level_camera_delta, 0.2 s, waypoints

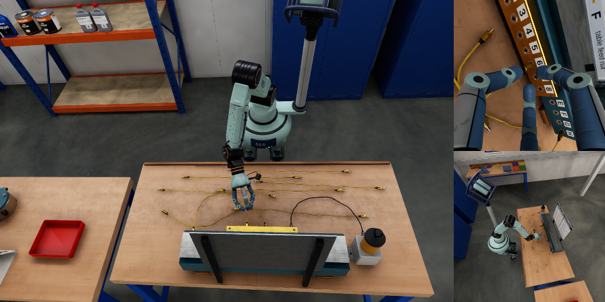R -29 1196 640, 19 51 -84, -79 -43 -44, 21, tips 0 -19 147, 16 9 147, -16 9 147. Base. Camera 1310, -8 78 62, 100 10 0

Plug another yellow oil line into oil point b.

R536523482502491500501t500500500i500500500m500500500 B500500500
